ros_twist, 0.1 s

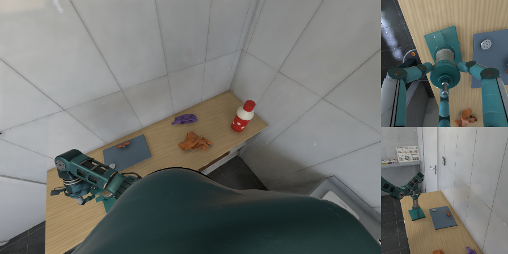R 334 393 222, 0 0 -100, 87 -49 0, 55, tips 0 -35 152, 32 18 152, -31 18 152. Base. Camera 97 -22 924, 52 -18 -84, -32 -95 0

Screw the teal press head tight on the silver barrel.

twist: {linear: {x: 0.000, y: 0.000, z: 0.000}, angular: {x: 0.00, y: 0.00, z: -1.71}}
gripper: {position: 0.037}
thumb: {thumb_x: 0.000, thumb_y: 0.085, thumb_z: -0.043}
index: {index_x: -0.103, index_y: -0.061, index_z: -0.072}
middle: {middle_x: 0.106, middle_y: -0.064, middle_z: -0.060}
cmd_vel: {linear: {x: 0.000, y: 0.000}, angular: {z: 0.00}}
